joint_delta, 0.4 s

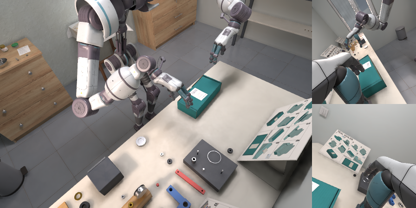R joints 29 40 -21 140 6 -83 49, 594 -206 181, 38 3 -92, 92 -11 38, 99, tips 21 -2 153, 30 117 155, 6 117 155. L joints 89 64 -76 111 116 -60 -55, 583 193 195, 0 -13 -99, 2 99 -13, 99, tips 21 2 153, 30 -118 155, 6 -118 155. Torso joints 511. Base. Camera 946 -709 907, -47 44 -77, 76 64 -10

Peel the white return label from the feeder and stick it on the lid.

done
